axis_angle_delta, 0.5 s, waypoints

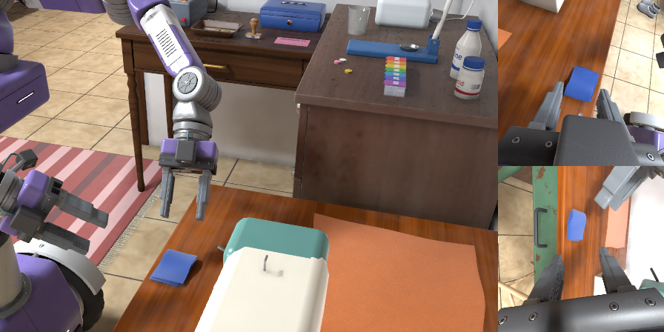R 481 -243 863, 76 31 -57, 53 21 82, 50. L 593 -133 850, 11 -70 -71, -99 -15 0, 50. Camera 872 -837 1390, -20 84 -51, 97 25 3

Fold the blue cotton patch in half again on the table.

right position: 0.0 0.0 0.0
left position: -3.7 6.2 4.2; rotation: -0.22 0.67 -0.71 0.3
